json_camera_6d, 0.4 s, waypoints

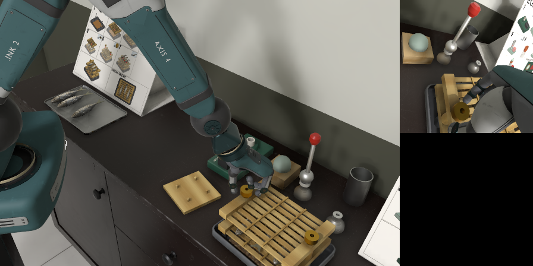R 105 127 893, -13 74 66, 99 13 5, 23, tips 15 20 124, 15 74 125, 6 44 74. Base. Camera 1597, 1 -80 -60
{"arm": {"position": [0.105, 0.127, 0.893], "rotation": [0.044, -0.657, 0.753, 0.990, 0.129, 0.054], "gripper": 0.023, "thumb": [0.015, 0.020, 0.124], "index": [0.015, 0.074, 0.125], "middle": [0.006, 0.044, 0.074]}, "base": [0.000, 0.000, 0.000]}

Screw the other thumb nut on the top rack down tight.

{"arm": {"position": [0.104, 0.126, 0.895], "rotation": [-0.396, -0.412, 0.820, 0.916, -0.118, 0.383], "gripper": 0.023, "thumb": [0.015, 0.020, 0.124], "index": [0.015, 0.073, 0.125], "middle": [0.006, 0.044, 0.073]}, "base": [0.000, 0.000, -0.001]}
